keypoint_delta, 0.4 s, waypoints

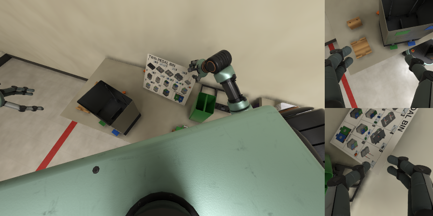R 190 511 479, -15 82 55, -22 -57 79, 32, tips 0 -25 146, 12 24 147, -12 24 146. L -615 456 251, 35 85 39, 69 4 -72, 102, tips 0 60 146, 12 -59 147, -12 -59 147. Base. Camera 853, 0 91 42, 100 0 0

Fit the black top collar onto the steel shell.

R506501499502504495505497506t500496500i500504500m500504500 L500500499503499497497499503t500500501i500499500m500499500 B500500500
